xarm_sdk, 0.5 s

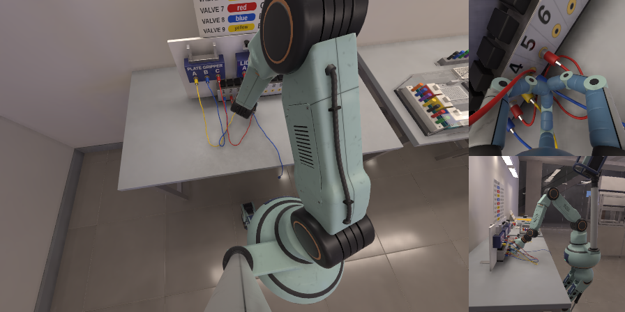R 564 53 41, 70 -23 -68, -71 -6 -70, 1, tips 0 -4 129, 11 3 132, -9 5 131. Base. Head -9 68. Camera 25 201 661, 37 -6 -93, -16 -99 0
arm.set_servo_cartesian([563.9, 52.7, 40.6, -134.1, -11.8, -97.0])
arm.set_gripper_position(8)
arm.move_thumb(0.0, -4.1, 128.9)
arm.move_index(10.8, 2.9, 132.2)
arm.move_middle(-9.2, 5.3, 131.1)
base.move(0.0, 0.0, 0.0)
head.move(-9.2, 68.1)

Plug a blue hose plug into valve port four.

arm.set_servo_cartesian([584.8, 52.3, 39.6, -133.9, -11.8, -97.1])
arm.set_gripper_position(0)
arm.move_thumb(0.0, -1.0, 126.2)
arm.move_index(-2.7, -1.9, 122.7)
arm.move_middle(3.3, -2.3, 122.5)
base.move(0.1, 0.0, 0.0)
